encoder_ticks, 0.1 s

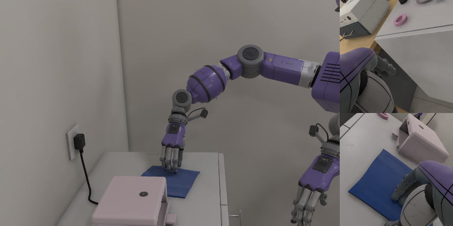R joints -19 119 19 67 -10 41 106, 586 -469 818, 8 5 -100, 85 51 9, 38, tips 15 21 124, 21 73 126, 4 73 125, -12 74 122. L joints 88 8 -47 108 18 -112 53, 548 -15 848, 0 0 -100, -100 0 0, 96, tips 15 12 123, 21 -106 124, 4 -106 125, -13 -107 122. Torso joints 277. Camera 1283 388 1354, -59 -75 -30, -78 63 -4
1836,3399,2266,2805,1930,2513,3255,38,15,21,124,21,73,126,4,73,125,-12,74,122,3054,2139,1510,3275,2256,774,2646,96,15,12,123,21,-106,124,4,-106,125,-13,-107,122,277

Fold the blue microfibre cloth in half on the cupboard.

1824,3399,2272,2802,1935,2510,3249,38,15,20,124,21,74,125,4,73,125,-12,74,122,3054,2138,1510,3274,2256,774,2646,96,15,12,123,21,-106,124,4,-106,125,-13,-107,122,277
